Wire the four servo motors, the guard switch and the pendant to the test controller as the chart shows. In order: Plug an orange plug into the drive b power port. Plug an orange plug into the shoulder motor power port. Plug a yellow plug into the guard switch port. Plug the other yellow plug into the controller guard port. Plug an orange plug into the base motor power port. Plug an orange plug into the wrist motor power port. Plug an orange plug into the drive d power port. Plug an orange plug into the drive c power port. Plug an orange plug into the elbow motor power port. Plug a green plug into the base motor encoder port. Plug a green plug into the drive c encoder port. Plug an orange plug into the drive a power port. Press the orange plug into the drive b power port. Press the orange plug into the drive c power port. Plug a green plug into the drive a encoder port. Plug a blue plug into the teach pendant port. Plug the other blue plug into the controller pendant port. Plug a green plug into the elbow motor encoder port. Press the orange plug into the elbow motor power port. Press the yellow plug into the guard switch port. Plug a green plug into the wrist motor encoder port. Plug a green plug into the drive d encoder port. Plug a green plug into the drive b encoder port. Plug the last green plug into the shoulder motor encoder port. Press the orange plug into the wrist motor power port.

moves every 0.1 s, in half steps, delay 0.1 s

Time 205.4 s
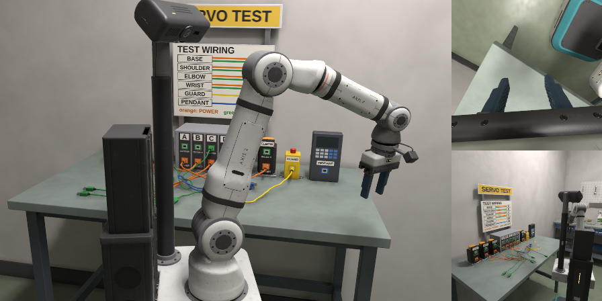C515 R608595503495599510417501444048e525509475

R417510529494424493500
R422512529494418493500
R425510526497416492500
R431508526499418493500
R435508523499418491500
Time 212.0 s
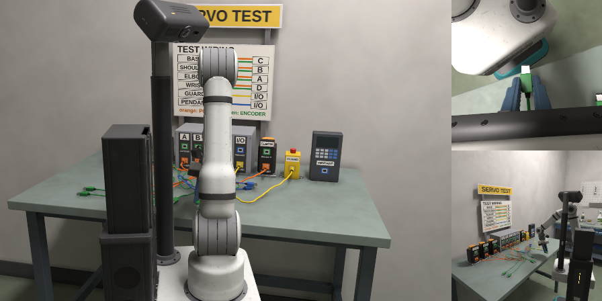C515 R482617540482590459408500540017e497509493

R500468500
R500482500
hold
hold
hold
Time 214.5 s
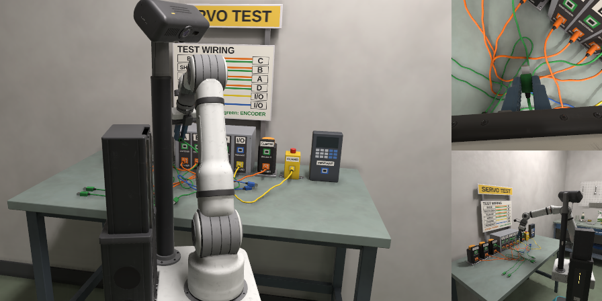C515 R457583618480593532586501550016e490513505

R489548601499576497500
R493556598499570497500
R500558586500556500500
R503556572500542500500
R507546552500526500500
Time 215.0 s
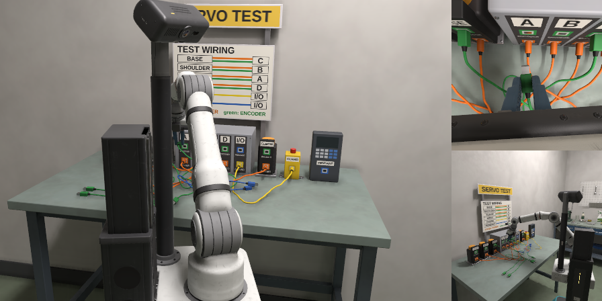C515 R457596644503593536599500490016e480531532

R506536539501512498500
R505518519503504499500
R501506507
hold
hold
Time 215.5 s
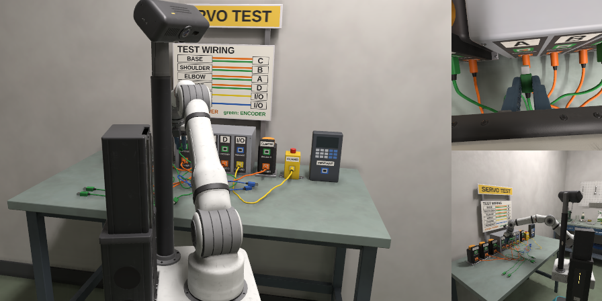C515 R458601649506593536599500484016e479536537

hold
hold
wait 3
R501500507
R502500516
R503502519
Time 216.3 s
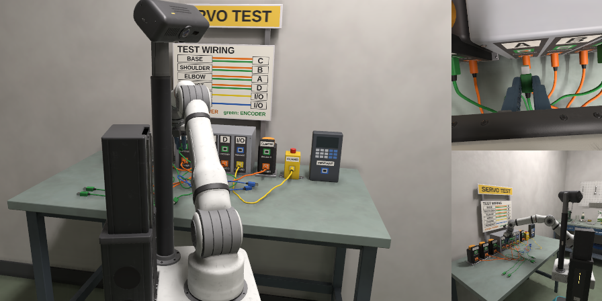C515 R458601650506593536599500484016e479536538

R504500517
R504498512
R504500512
R503498514
R503500519
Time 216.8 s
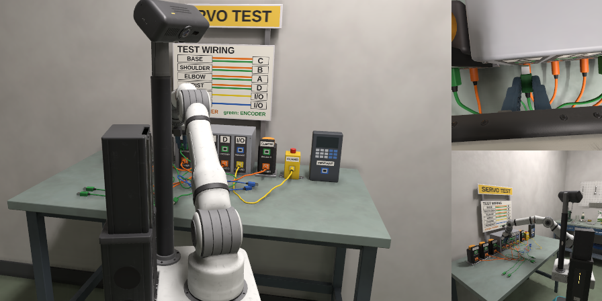C515 R459601654506593536599500484016e478541542

R504500521
R505502526
hold
hold
R504504521
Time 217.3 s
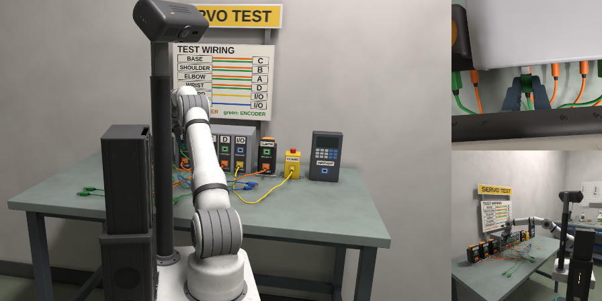C515 R459601655506594533599500484016e478544545

R504502517
R503502514
hold
R503502514504500500500
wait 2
R505502519
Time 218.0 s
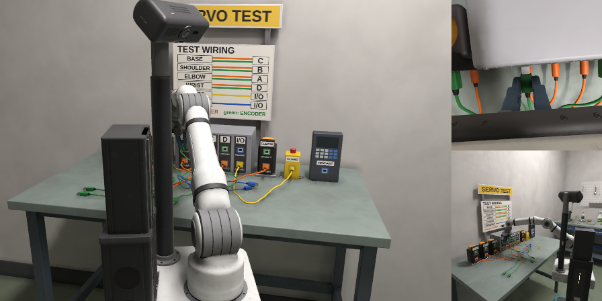C515 R459601655506594534599500484016e478543544

R507502526
R506502528
R506502533
hold
hold
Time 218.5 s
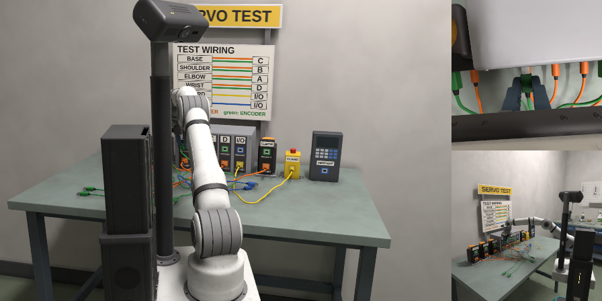C515 R459601655506595532599499484016e478545545

R507502526
R506502522
R505502519
hold
hold
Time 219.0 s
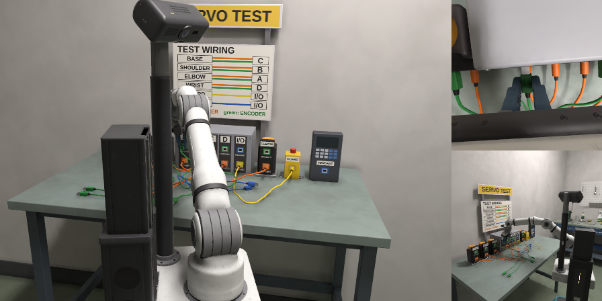C515 R459601655505594533599500484016e478544545

R507502526
R507502531
R507502535
R508502538
hold
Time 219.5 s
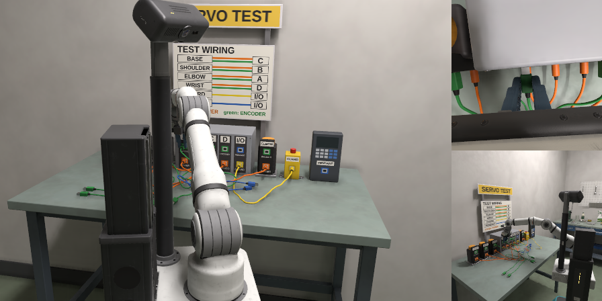C515 R459601656506595532599499484017e478546546

R508504533
R507504526
R507504520
R505504519
hold
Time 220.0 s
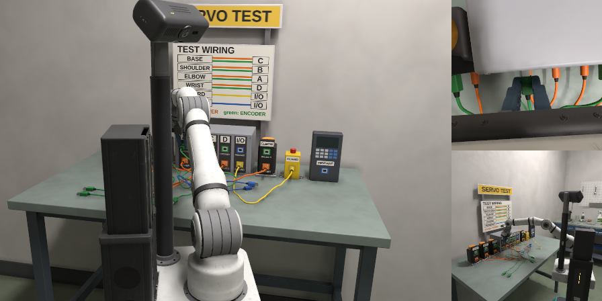C515 R459602657506594533599500484016e478546546

hold
hold
R500496504503500499515
R500496504503500499507
hold
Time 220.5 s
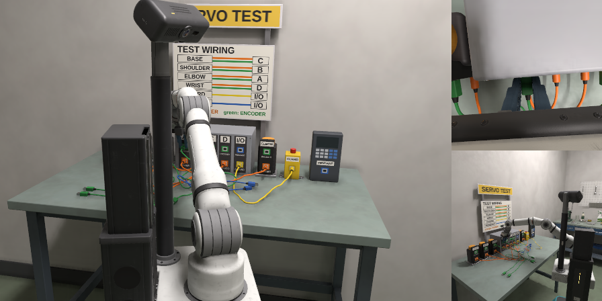C515 R459602658506594535599500484016e478545546

R500500500
R501500498
R500502496504500500500
R499504491512500498500
R498504488514500497500
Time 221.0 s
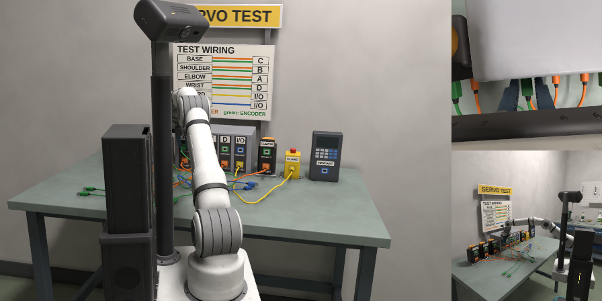C515 R460602658506592538599500484023e478542543

R497506486512500498500
R499504491507500499500
hold
hold
hold
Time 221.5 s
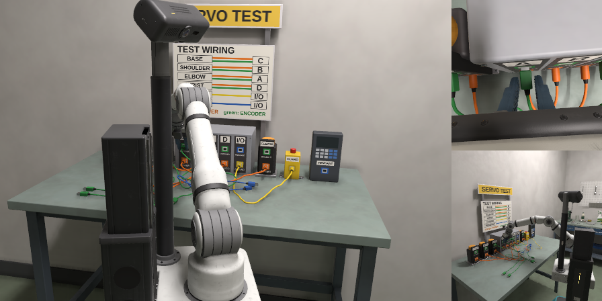C515 R459602656508589544599499484023e478538539

R500500500500500500477
R500500500
hold
hold
hold
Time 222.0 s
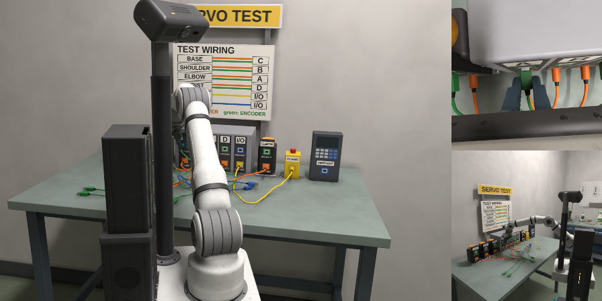C515 R459603656508589544599499484016e478538539

hold
hold
R501500503495500502500
R501500507490500503500
R502500512
R503502519497500501500
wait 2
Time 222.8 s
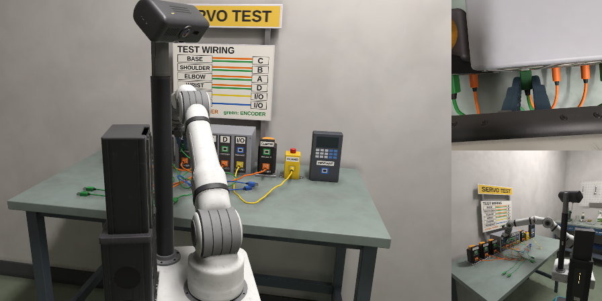C515 R459602657506592539599500484016e478542543

R501504503
R501504498
hold
hold
hold
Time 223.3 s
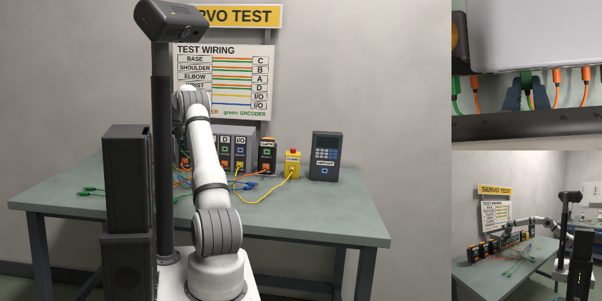C515 R459602657506591541599500485016e479541542

hold
R501502498498500499514
hold
hold
hold
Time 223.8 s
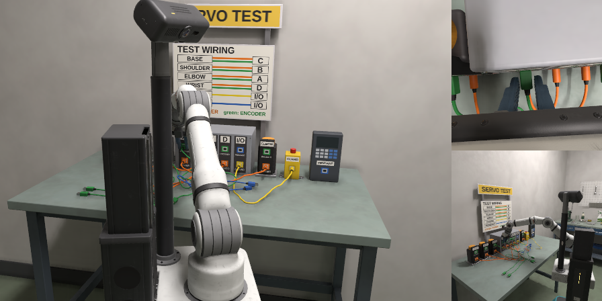C515 R459603657506591540599500485026e479541542

R499496497
R498480488
R497458475500504500500
R499440454496524500500
R500436435492546503500
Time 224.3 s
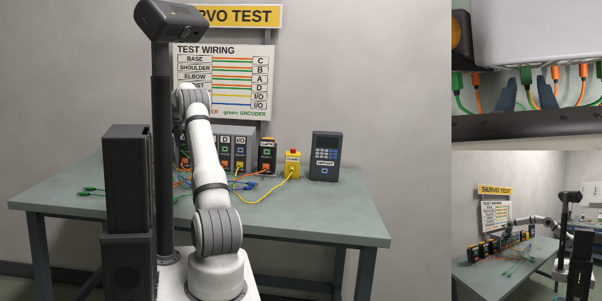C515 R459599654507592540599500484030e479538540

R502448425489564506500
R504464420486574507500
R506484421485580509500
R507496423487582512500
R506506425488582513500
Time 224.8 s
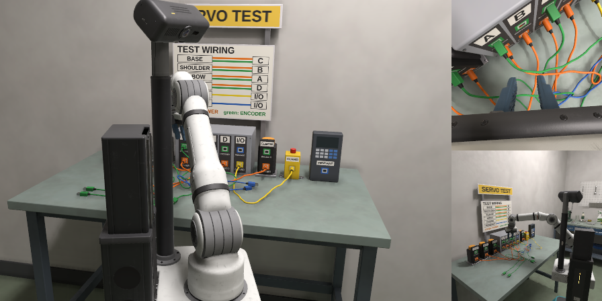C515 R461588635519595524576501435030e477532532

R506516427490580513500
R506526427494580515500
R505534429496578516500
R506544436498568516500
R505552446499556513500
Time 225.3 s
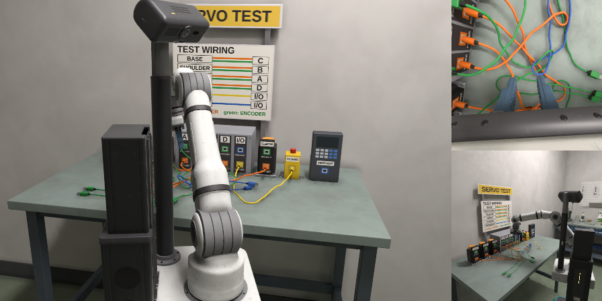C515 R464593615516599504514501401030e480525525

R504550463499538508500
R502544479499520504500
R501528492
hold
hold
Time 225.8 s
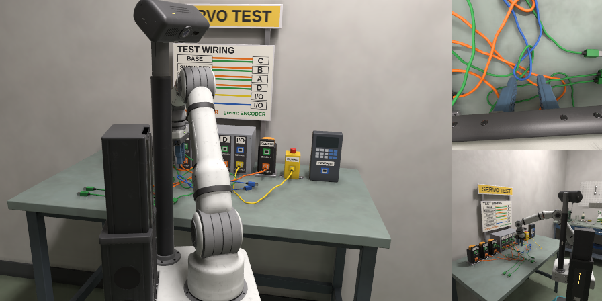C515 R465605605510599499484500401030e482522521

hold
R500522500504498512490
R499544497506496524500
R502558494505496530500
R500560494505496530500
